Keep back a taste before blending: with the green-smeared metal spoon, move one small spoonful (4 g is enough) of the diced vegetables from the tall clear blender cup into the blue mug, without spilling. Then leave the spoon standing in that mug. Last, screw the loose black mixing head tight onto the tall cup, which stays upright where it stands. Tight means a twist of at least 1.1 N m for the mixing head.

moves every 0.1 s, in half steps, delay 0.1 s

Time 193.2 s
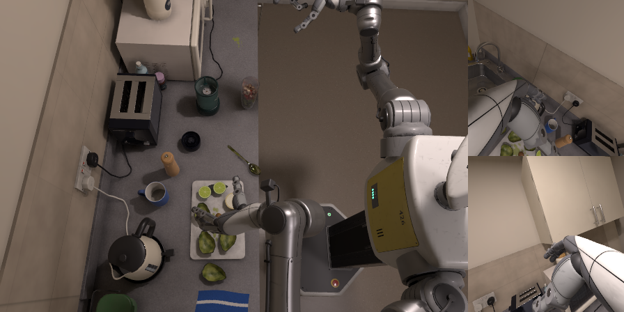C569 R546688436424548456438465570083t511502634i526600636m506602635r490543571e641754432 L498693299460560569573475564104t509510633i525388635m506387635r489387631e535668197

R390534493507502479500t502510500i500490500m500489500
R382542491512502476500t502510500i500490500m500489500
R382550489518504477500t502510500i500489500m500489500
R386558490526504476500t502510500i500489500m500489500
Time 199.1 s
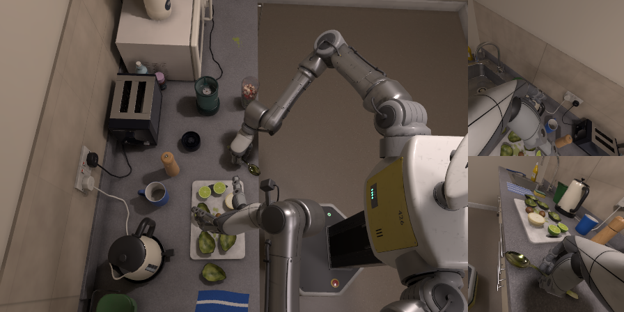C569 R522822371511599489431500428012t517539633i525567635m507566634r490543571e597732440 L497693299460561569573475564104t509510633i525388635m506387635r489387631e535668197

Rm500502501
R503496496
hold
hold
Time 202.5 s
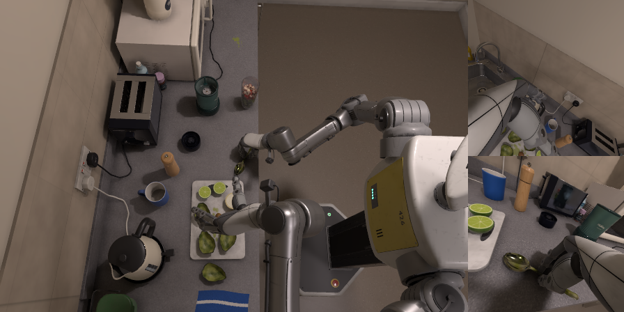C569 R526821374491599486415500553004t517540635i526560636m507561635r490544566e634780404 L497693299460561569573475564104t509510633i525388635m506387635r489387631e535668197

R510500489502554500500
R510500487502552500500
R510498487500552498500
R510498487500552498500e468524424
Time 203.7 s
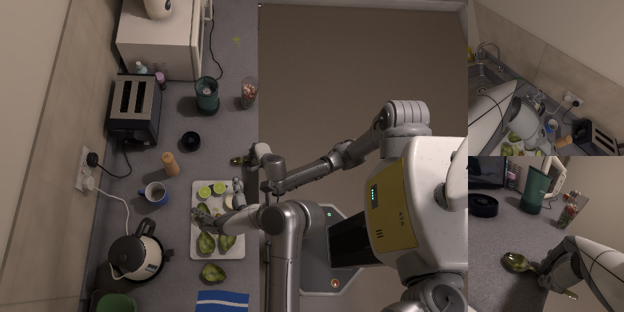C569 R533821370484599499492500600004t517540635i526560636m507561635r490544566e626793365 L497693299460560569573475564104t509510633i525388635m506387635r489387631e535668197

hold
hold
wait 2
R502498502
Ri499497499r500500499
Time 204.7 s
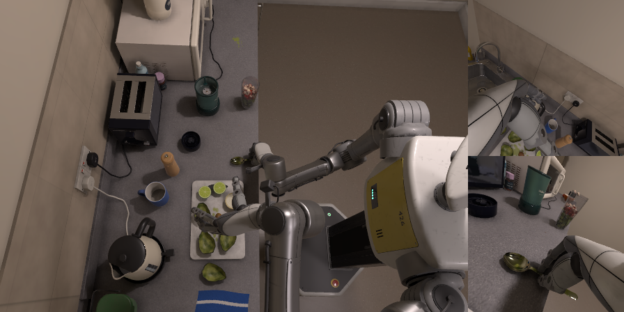C569 R533821370484599499493500600004t517540635i526560636m507561635r490544565e626793365 L497693299460560569573475564104t509510633i525388635m506387635r489387631e535668197

Rt500499500i500501500m500501500
hold
Rt500499500i499502500m500501499
Rt500499500i500502500m500502500
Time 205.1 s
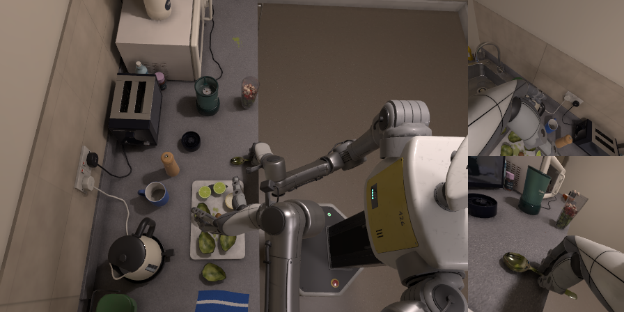C569 R533821370484599499493500600007t517539635i526561636m507562635r490544566e626793365 L497693299460560569573475564104t509510633i525388635m506387635r489387631e535668197

Rt499496500i500506500m500505500r500500501
Rt499492499i500508500m500508500r500499503
Rt498490499i500510500m500510500r500499504
Rt499491500i500509500m500509500
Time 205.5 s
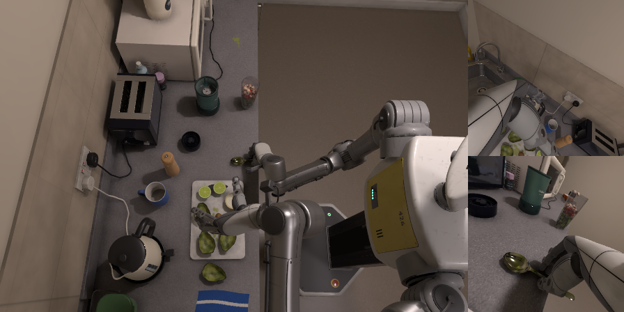C569 R533821370484599499493500600019t516533634i526568636m507568635r490544568e626793365 L497693299460560569573475564104t509510633i525388635m506387635r489387631e535668197

Rt499494500
Rr500500501
hold
hold
R502496500496500499500
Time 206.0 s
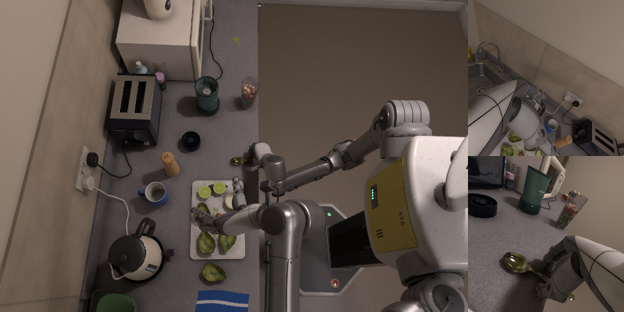C569 R533821370484599499493500600033t515526634i526575636m507576635r490543571e626793365 L497693299460560569573475564104t509510633i525388635m506387635r489387631e535668197

R502488500492500499500
R504476501484498499500
R506466503476498498500
R511464510466496499500e495500505
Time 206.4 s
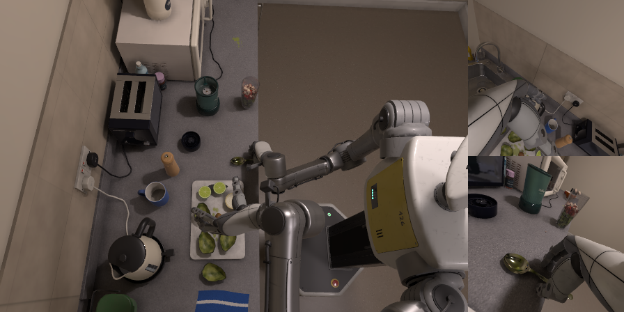C569 R533819370484599493492506600034t515526634i526575636m507576635r490543571e626793364 L497693299460560569573475564104t509510633i525388635m506387635r489387631e535668197

R515470519459494504500e509500518
R524480530452492507500e531494549
R531488537448490510500e551486577
R536494540444488511500e562482567
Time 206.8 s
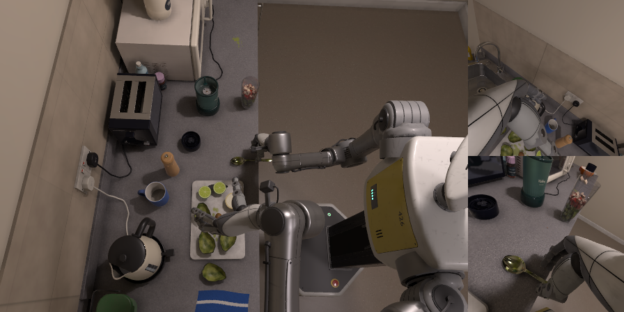C569 R536813372484592464488534593034t514526634i526575636m507576635r490543571e629793369 L497693298460560569573475564104t509510633i525388635m506387635r489387631e535668197

R538498542441488513500e561486538
R536502540443488513500
R531508535444488511500
R524524526442488507500
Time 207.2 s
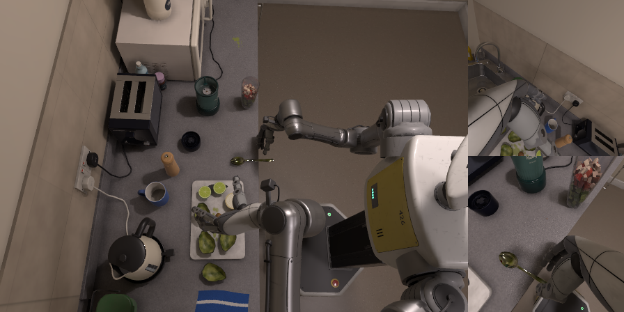C569 R543812379481567428475568569034t514526634i526575636m507576635r490543571e642790379 L498693299460560569573475564104t509510633i525388635m506387635r489387631e535668197

R514542514443486503500
R507556507445486499500
R502564500448486498500
R500556498456488499500
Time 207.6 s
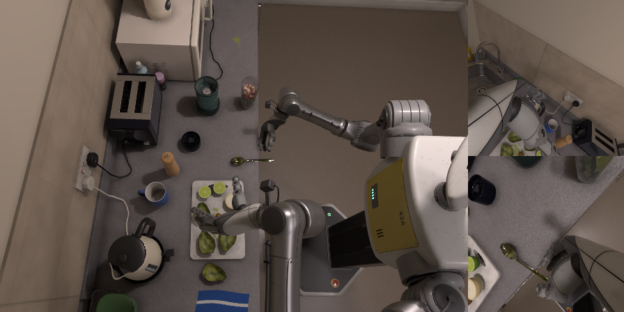C569 R546818381489531405468589533034t514526634i526575636m507576635r490543571e642788383 L497693299460560569573475564104t509510633i525388635m506387635r489387631e535668197

R497544493468490499500i501505500
R495524495482494499500i501504500
Ri501505500
R496502497i502507501
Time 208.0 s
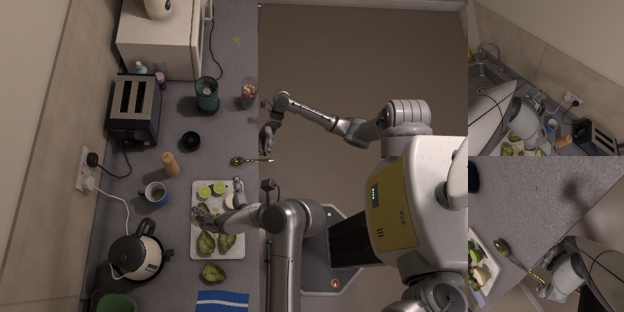C569 R547826381495506400467594507032t514526634i524572635m507576635r490543571e636788386 L498693299460561569573475564104t509510633i525388635m506387635r489387631e535668197

hold
Ri502507501
R497502495i502507500
R499502492i503507500
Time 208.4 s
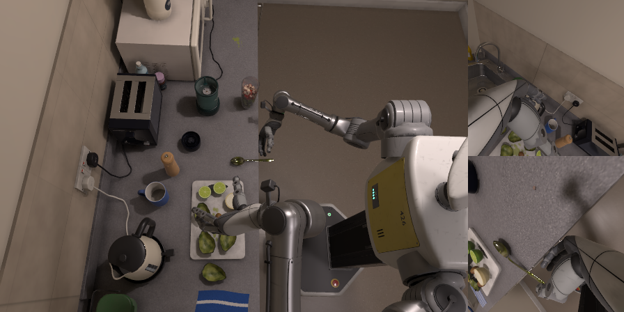C569 R547826381495506400467594507033t514526634i525574636m507576635r490543571e636788386 L498693299460560569573475564104t509510633i525388635m506387635r489387631e535668197

R503502484500496500500
R501502478
R500502472
R499500469i501501500
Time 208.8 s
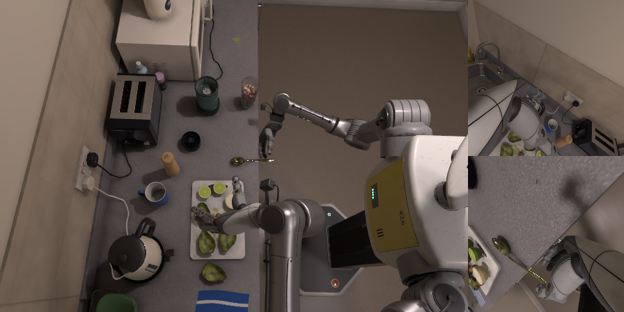C569 R548827378495506400468594507036t514526634i526579636m507576635r490543571e637789384 L497693299460561569573475564104t509510633i525388635m506387635r489387631e535668197

R498500471500498500500i501500500
R500500478i501499500
R499502484i500498500
Ri500498500
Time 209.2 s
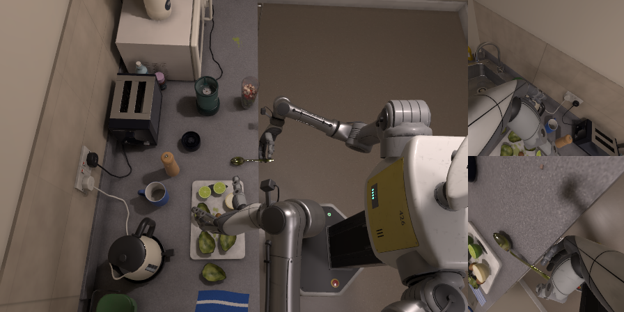C569 R548827374496506400468594507036t514526634i527579636m507576635r490543571e638789382 L498693299460560569573475564104t509510633i525388635m506387635r489387631e535668197

hold
R501500496i500499500
hold
Rt501503500i500496500m500496500
Rt501505500i500495500m500495500
Ri500495500m500495500
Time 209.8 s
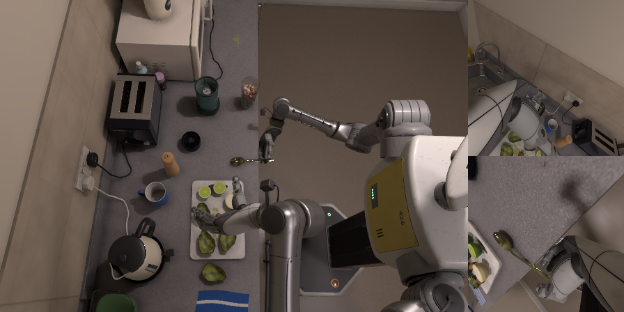C569 R548827373496506400468594507031t515527634i526574636m507574635r490543571e638790381 L497693299460561569573475564104t509510633i525388635m506387635r489387631e535668197

Rt501504500i500495500m500495500
Rt501504500i500495500m500495500
Ri500495500m500495500
Rt501504500i500494500m500495500
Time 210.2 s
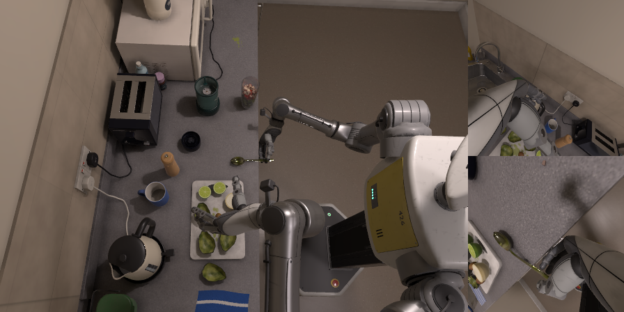C569 R547827373496506400468594507019t516533634i526568636m507567635r490543571e638790381 L497693299460560569573475564104t509510633i525388635m506387635r489387631e535668197

Rt501504500i500494500m500495500
Rt501504500i500494500m500495500
Rt501504500i500494500m500495500
Rt501504500i500494500m500495500
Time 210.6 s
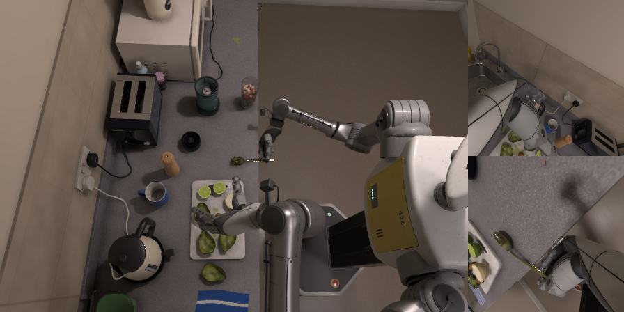C569 R547827373496506400468594507008t516537634i526561636m507561635r490543571e638790381 L497693299460560569573475564104t509510633i525388635m506387635r489387631e535668197

Rt501504501i500495500m500494500
Rt501504500i499498499
Rt500504498i499496498m499498498
Rt501513495i498492497m499496497r500501497
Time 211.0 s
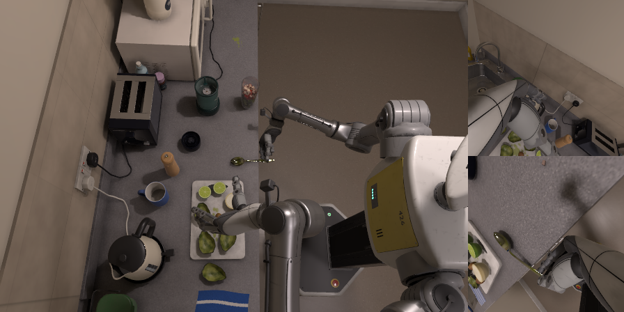C569 R548827373496506400468594507000t517540635i526557636m507555636r490543571e638790381 L497693299460560569573475564104t509510633i525388635m506387635r489387631e535668197

Rt502520491i497488495m499492494r500500497
R502494498t502521491r500500497
R504486499t502521492i496487495m499492496r500500497
R508476499t502520492r500500497
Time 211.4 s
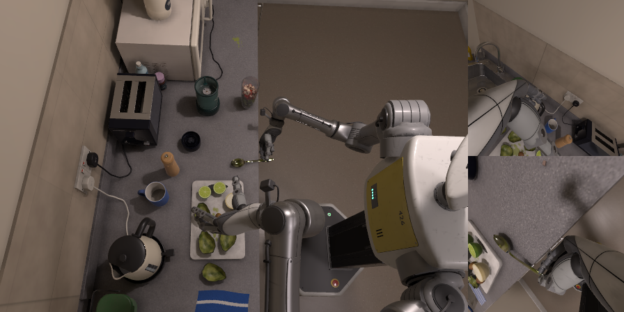C569 R548827373496506400468594507000t517542633i526556636m507554634r490544568e638790381 L497693299460561569573475564104t509510633i525388635m506387635r489387631e535668197

R510466500t501520492r500500497
R510456500t501520492r500500497e518490525
R508446499t501520492r500501497e519488533
R506456499t501520492m500493497r500501497
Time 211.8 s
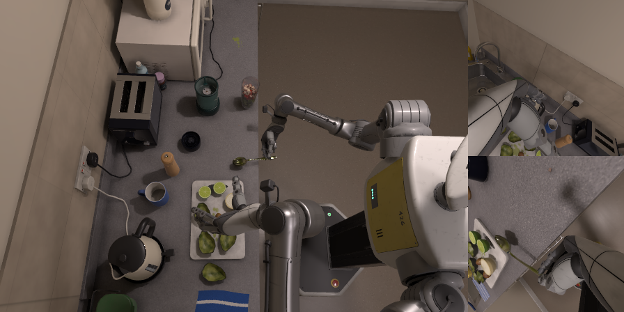C569 R549819373496506400468594507000t517542634i525557636m506554634r490544564e641789383 L497693299460560569573475564104t509510633i525388635m506387635r489387631e535668197

R502478498t501520492
Rt501520492r499501498
Rt501520492
R502498498t500520492r500502499
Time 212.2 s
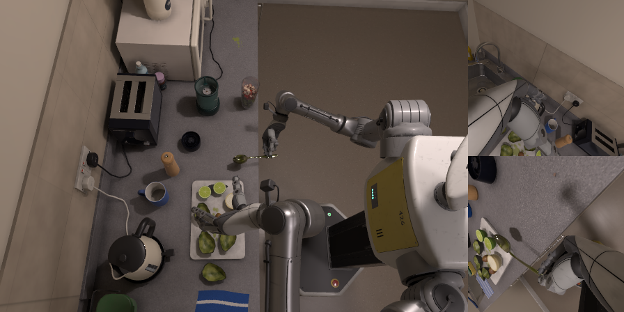C569 R549815373496506400468594507000t517542634i525556636m507554634r489545561e643788386 L497693299460560569573475564104t509510633i525388635m506387635r489387631e535668197

R502496498501500504500t500520492
R498492500505500509500t500520492r500501500
R494486499510502516500t500520492m499494497
R490480498516502527500t500520492
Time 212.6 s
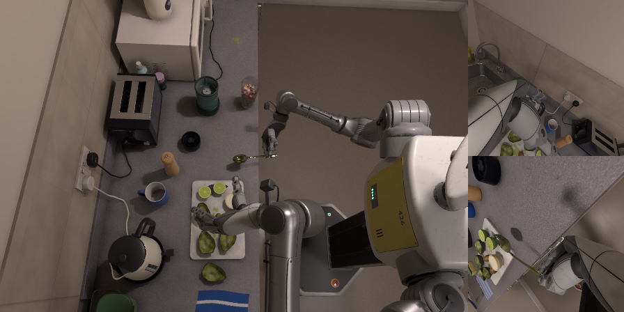C569 R549814373496508400464593509000t517542634i525556636m507554634r489547560e643788385 L497693299460561569573475564104t509510633i525388635m506387635r489387631e535668197

R486472500523504536500t500520492
R482464499529506545500t500520492
R477458504535508550500t500520492
R476452512538508553500t499520492
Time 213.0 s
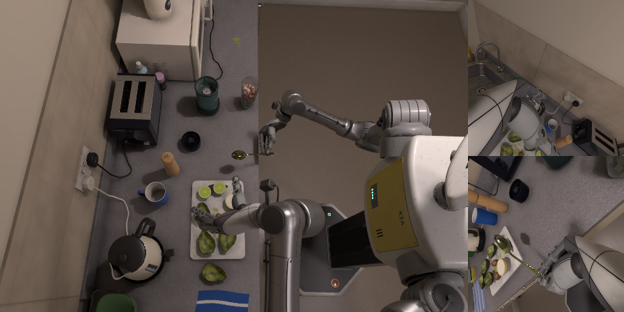C569 R545809374488525404440575527000t517542634i525556636m506554634r489547560e648788381 L497693299460561569573475564104t509510633i525388635m506387635r489387631e535668197

R476446523540510551500t499520492e534494489
R475442530540512551500t499520492e533492493
R475436541543514549500t499520492e531490497
R478432549545518548500t499520492i497487494e527492498
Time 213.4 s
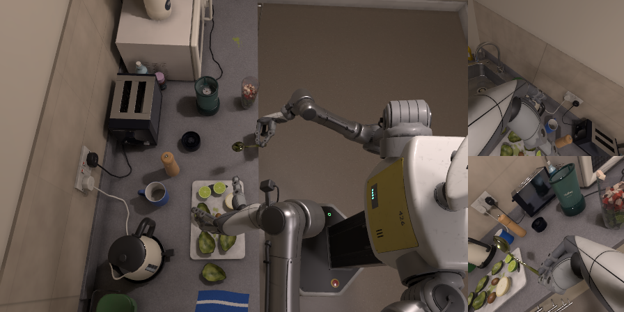C569 R538798380469545416421537549000t517542634i525556636m506554634r489547560e654787378 L497693299460560569573475564104t509510633i525388635m506387635r489387631e535668197

R479426553545518546500t499520492 L504500503
R480420560545518546500t498520492e511498494 L505502507502502502500
R482414562546520544500t498520492e508496501 L505504517504504503500
R486410565546520544500t498520492i497488495 L507508530504508503500
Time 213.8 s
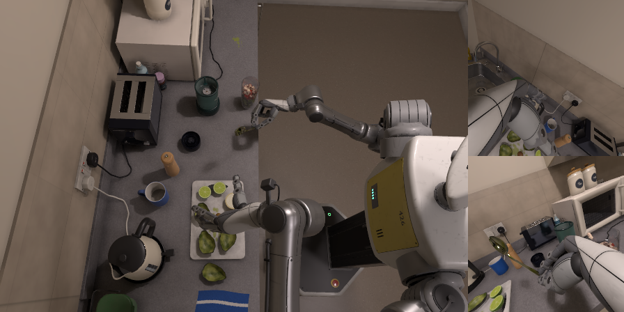C569 R532782393443556440424491564000t517542634i526556635m506555635r489547560e659786378 L498693300460560570574475563104t509510633i525388635m506387635r489387631e535669198

R489408567546518542500t498520492 L511510542506510503500
R492406565546518542500t498520492 L512512551507512505500
R492402562546518542500t498520492 L513516559509514506500
R495398556548514542500t498520492 L514518563509514507500
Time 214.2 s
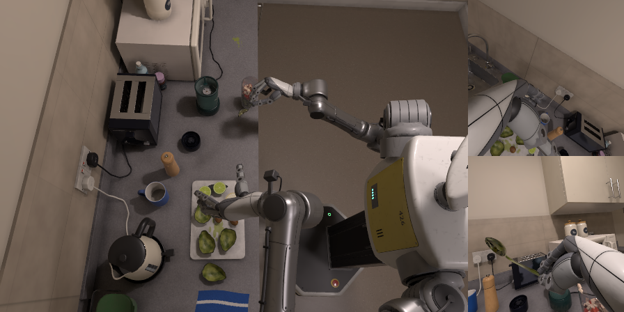C569 R529762408421552468441448562000t517542634i526555635m506555635r489547560e658786378 L500696310465556575579475556104t509510633i525388635m506387635r489387631e532671202

R498394548550512540500t498520492 L514518563509514507500
R502392541552510541500t497520492 L516516563509516506500
R505392533554506541500t497520492m500492496 L516516563509516506500
R506394525554502541500t497520492 L514518563509516507500
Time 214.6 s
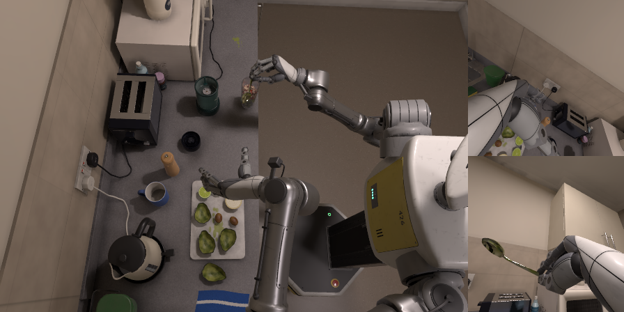C569 R527739419407535491464415539000t517542634i526555635m506556635r489547560e655785385 L502700325471549582586475545104t509510633i525388635m506387635r489387631e528676211

R507400519555498537500t497520492 L514518563509514507500
R508408513557496533500t497520492 L514516563509514506500
R508416503560492532500t497520492i497490496 L516516563509516506500
R509426495560488528500t497520492 L516516563509516507500
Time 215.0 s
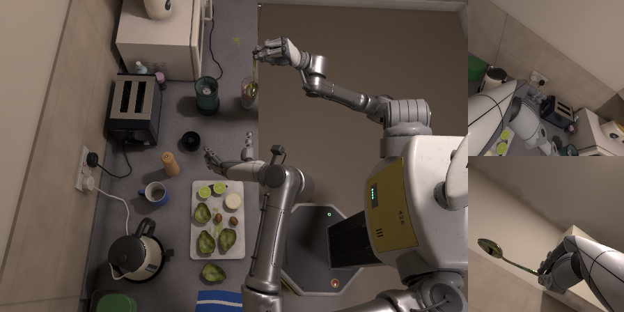C569 R529718424401512499488401498000t517542634i526554635m507556635r489547560e657775404 L505704340479543588591477533104t509510633i525388635m506387635r489387631e525682220

R509434491561486524500t497520492 L515516561509516507500
R512440490561486522500t497520492 L515514561509514506500
R512448490562484518500t497520492 L515514561509514506500
R513454494562484516500t497520492 L514514563507516507500
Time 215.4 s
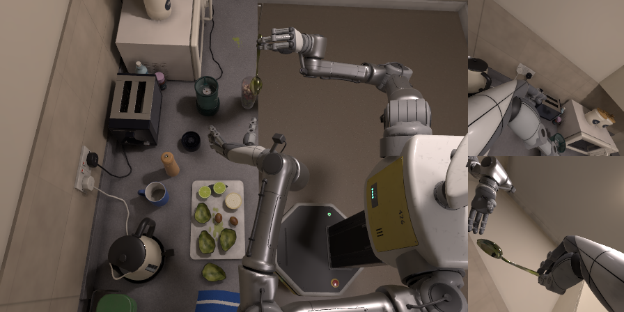C569 R530704422400498491506412454000t517542634i526554635m507556636r489547560e660754426 L508707355487537592596479521104t509510633i525388635m506387635r489387631e523688229

R514460498565484514500t497520492 L514514563507516507500
R514466500565484510500t496520492 L514514563507514507500
R515470504564482508500t496520492 L514514563509514507500
R517470507563482510500t496520492 L514514563509516507500
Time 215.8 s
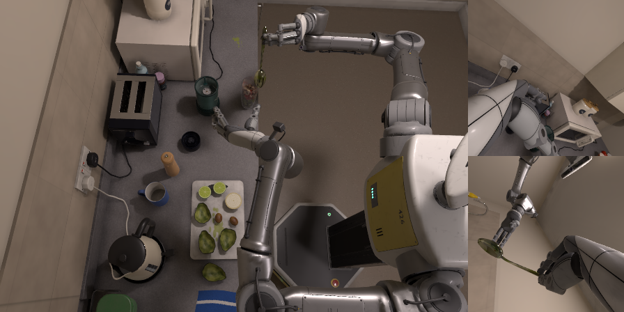C569 R533697421403497477521444420000t517542634i526555635m507556636r489547560e660729440 L511710370496532595598484509104t509510633i525388635m506387635r489387631e523694239

R517468509563482512500t496520492e475400530 L514514563507516507500
R518464513563480512500t496520492m499491495 L514514563507516507500
R520458515563478514500t496520492 L512512563509516507500
R520454513560476516500t496519492 L512512563509516506500
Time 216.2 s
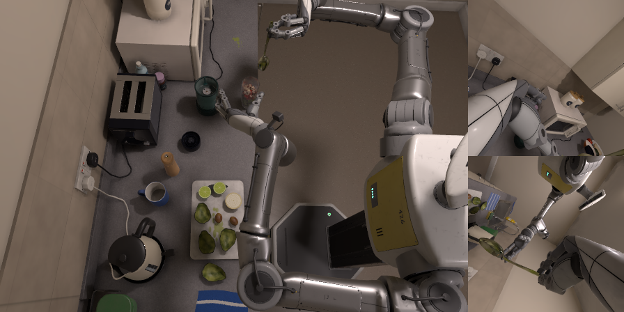C569 R537691423407502463536488408000t517542634i526555635m508556635r489547560e656709446 L515714384507527596599489496104t509510633i525388635m506387635r489387631e524699248

R517448509558474519500t496520492 L512512565507518507500
R515444504555470523500t496520492 L512512565507518507500e512508554
R514440500549466522500t496519492 L510510562509518507500e514506555
R511438494545464523500t496519492 L511510560509518506500e516508555
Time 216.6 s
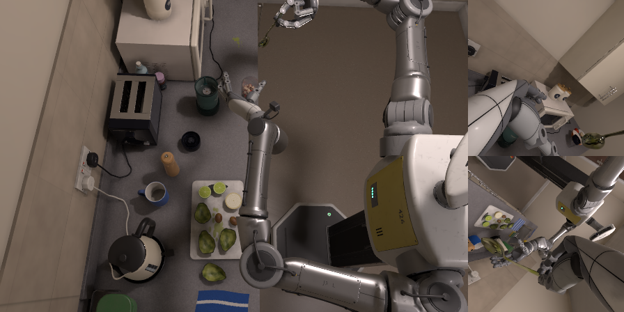C569 R541681425416507447553531421000t517542633i526555636m508556635r489547560e648696449 L517717399519522596598494482104t509510633i525388635m506387635r489387631e526702259

R508440487539464522500t496519492 L512510554507516505500e516506551
R506448487531470519500t496519492e454438497 L509508544505512505500e516504549
R504458488524476516500t496519492e464446494 L507502533505508505500e514500539
R506470491517484511500t496519492 L505500521504504503500e511504530
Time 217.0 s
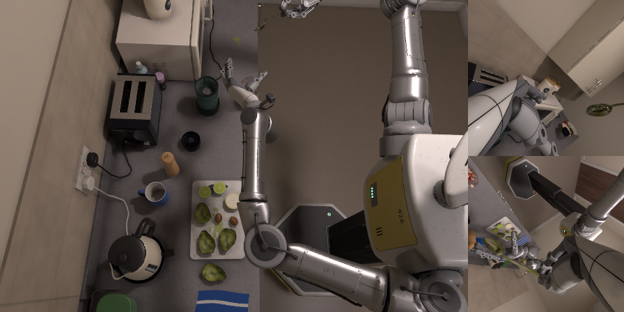C569 R543670423429512430562557447000t517542633i526555636m508556635r489547560e638683450 L520719411529518594596499471104t509510633i525388635m506387635r489387631e529703269

R505480493509490507500t496519492 L504500511502502500500e509506522
R503490494t496519492
R503496496502500500500t496519492
Rt496519492
